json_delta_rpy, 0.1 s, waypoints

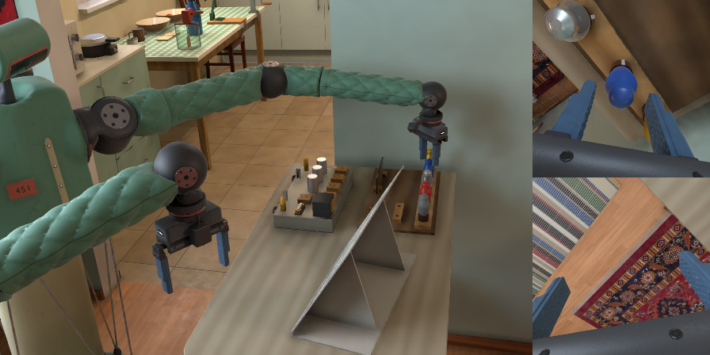R 797 68 330, 0 0 -100, 0 100 0, 110. L 503 1095 110, 0 0 -100, -97 23 0, 50. Base. Camera 1647 -378 972, -73 53 -44, 62 78 -8

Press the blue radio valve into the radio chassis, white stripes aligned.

{"right": {"position": {"x": -0.1, "y": 0.3, "z": 0.1}, "rotation": {"roll": 0.1, "pitch": 0.0, "yaw": 0.0}}, "left": {"position": {"x": -0.3, "y": 0.3, "z": -27.7}, "rotation": {"roll": -0.1, "pitch": 0.1, "yaw": 0.0}}}
